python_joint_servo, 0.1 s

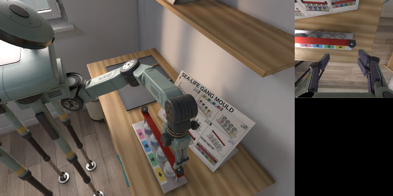R joints 22 118 83 66 66 107 -97, 517 -493 232, 0 0 -100, 6 -100 0, 80. Torso joints 617. Base. Camera 308 -754 853, 27 64 -72, 92 -40 -1
arm.servo_j([0.382, 2.061, 1.445, 1.154, 1.151, 1.862, -1.693])
arm.gripper.move(0.080)
torso.move(0.617)
base.move(0.000, 0.000, 0.000)

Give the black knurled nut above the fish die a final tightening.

finish()
